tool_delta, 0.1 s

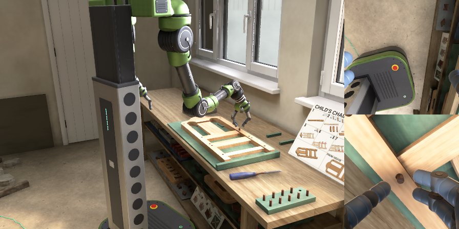R 384 698 1838, -7 100 6, -99 -8 13, 24, tips 0 -21 145, 12 21 147, -12 20 147. L -230 660 2080, -1 100 0, 95 1 31, 111, tips 0 65 146, 12 -63 147, -12 -63 147. Base. Camera 774, -1 32 95, 100 3 0

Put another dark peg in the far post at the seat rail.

R504499498500500501499t500500500m500500500 L500500500t500500500i500500500m500500500 B500500500
